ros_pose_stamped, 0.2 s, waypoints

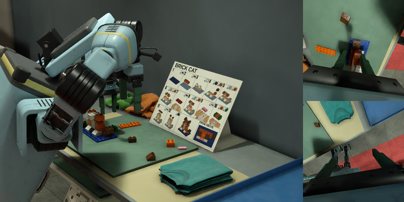R 316 -293 1140, 0 0 -100, 0 -100 0, 110. L 407 235 929, 0 0 -100, -99 -14 0, 41. Base. Camera -164 -1648 1613, 36 88 -31, 93 -38 -1
right_pose: {position: {x: 0.3159, y: -0.2932, z: 1.1398}, orientation: {x: 1.000, y: 0.000, z: 0.001, w: 0.001}}
right_gripper: {position: 0.1100}
left_pose: {position: {x: 0.4067, y: 0.2345, z: 0.9290}, orientation: {x: -0.754, y: 0.657, z: 0.000, w: 0.001}}
left_gripper: {position: 0.0409}
base: {forward: 0.0000, left: 0.0000, turn_left: 0.000}

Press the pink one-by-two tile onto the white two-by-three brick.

right_pose: {position: {x: 0.3166, y: -0.2938, z: 1.1391}, orientation: {x: 1.000, y: 0.000, z: 0.001, w: 0.000}}
left_pose: {position: {x: 0.4482, y: 0.1906, z: 0.9290}, orientation: {x: -0.728, y: 0.686, z: 0.000, w: 0.001}}
left_gripper: {position: 0.0439}
base: {forward: -0.0005, left: 0.0000, turn_left: 0.000}
